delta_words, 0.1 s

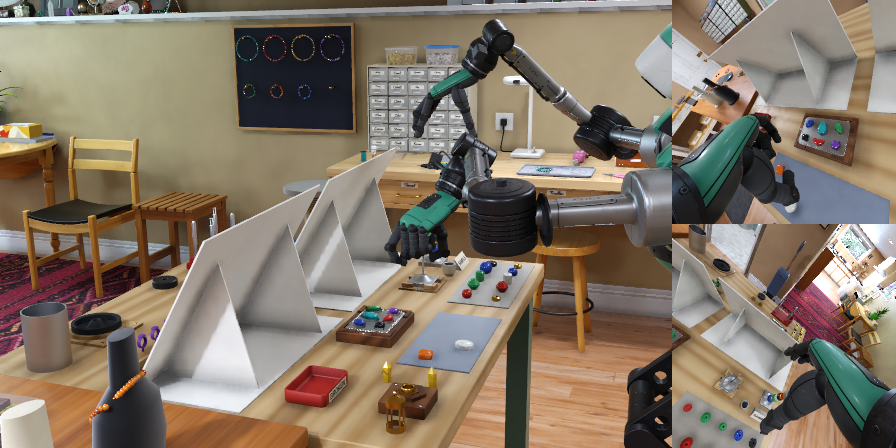R 222 257 1778, 0 100 0, -94 0 34, 96, tips 15 -12 123, 21 106 124, 4 106 125, -13 107 122, -28 104 102. L 135 448 1459, 0 100 0, 91 0 42, 28, tips 16 -17 107, 16 -77 108, 7 -43 74, -10 -40 66, -22 -39 59. Base. Camera 583, -1 24 97, 100 3 0

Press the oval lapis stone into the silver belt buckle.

done
